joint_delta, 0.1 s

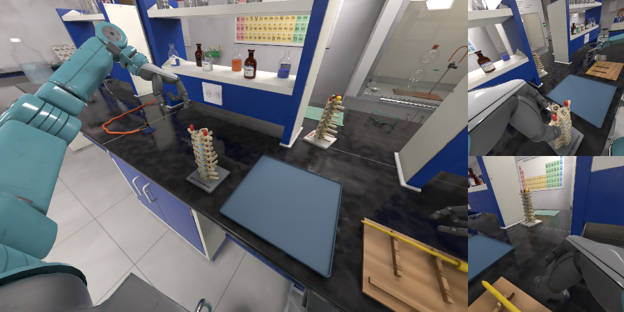R joints 70 60 -77 49 145 -53 -24, 572 -427 91, 0 70 -71, 100 0 0, 12, tips 15 28 124, 15 65 125, 7 44 74. L joints 96 59 -59 57 115 -98 -19, 501 398 327, -27 -38 -88, -82 57 0, 29, tips 15 -16 125, 15 -77 126, 7 -43 74. Torso joints 361. Base. Head 23 40. Camera 129 34 527, 71 30 -64, 40 -92 0

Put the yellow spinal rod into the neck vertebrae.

R500499500497500499499501t500500500i500500500m500500500 L500500500502500501502501t500500500i500500500m500500499 B500500493
